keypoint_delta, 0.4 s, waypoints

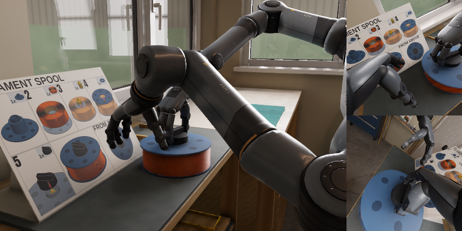R 5 266 873, 0 100 0, -60 0 -80, 61, tips 16 5 124, 27 82 124, 6 82 124, -13 42 57. L -73 229 715, 17 95 26, 84 0 -54, 96, tips 17 13 122, 29 -106 123, 6 -107 125, -18 -107 121. Camera 361, 0 23 97, 100 1 0

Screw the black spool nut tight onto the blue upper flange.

R499499501505500474496500527t501520499i499491499m500490498r500499500 L500500500t500500500i500500500m500500499r500501500
